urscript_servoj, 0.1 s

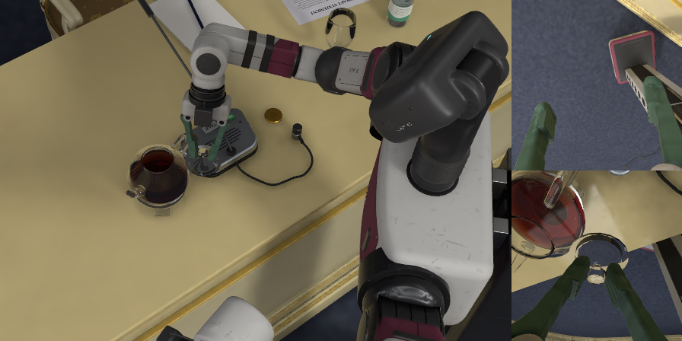R joints 15 39 83 -122 98 -86, 405 -279 188, 0 34 -94, -100 1 0, 18. L joints 4 130 126 -54 71 -150, 271 287 474, 0 0 -100, 0 -100 0, 100. Torso joints 880. Camera 242 641 1553, 3 -55 -84, -99 -14 5
servoj([0.2670, 0.6748, 1.4471, -2.1214, 1.7182, -1.5086]) # right
rq_move(209) # right
servoj([0.0740, 2.2744, 2.2074, -0.9349, 1.2368, -2.6190]) # left
rq_move(0) # left
set_torso([0.880])

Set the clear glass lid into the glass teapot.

servoj([0.3997, 0.6583, 1.3496, -2.1495, 1.7339, -1.4122]) # right
rq_move(254) # right
servoj([0.0753, 2.2724, 2.2075, -0.9356, 1.2386, -2.6182]) # left
